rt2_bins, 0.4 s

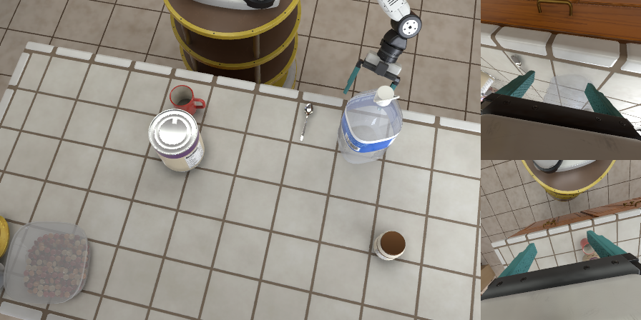R 411 -139 421, 0 0 -100, 0 100 0, 110. L 497 573 72, 64 -25 -72, 23 97 -13, 110. Camera 1252 418 1470, -31 -13 -94, -23 97 -6

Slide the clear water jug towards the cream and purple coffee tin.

0 128 128 128 128 128 128 0 142 168 123 150 127 112 0
